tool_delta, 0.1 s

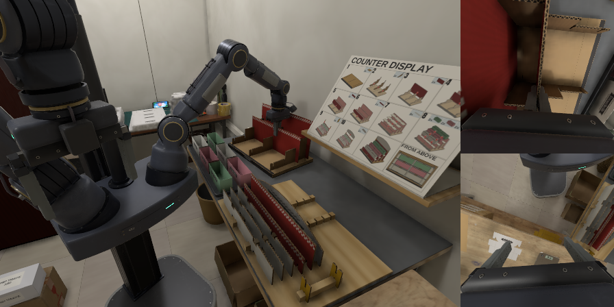R -215 207 287, 0 100 0, 67 0 74, 110. L 214 469 1069, 0 100 0, -86 0 -51, 3. Base. Camera 585, -2 47 88, 100 4 0

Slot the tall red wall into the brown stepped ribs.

R500500500500500500500 L500500500500500500512 B500500500
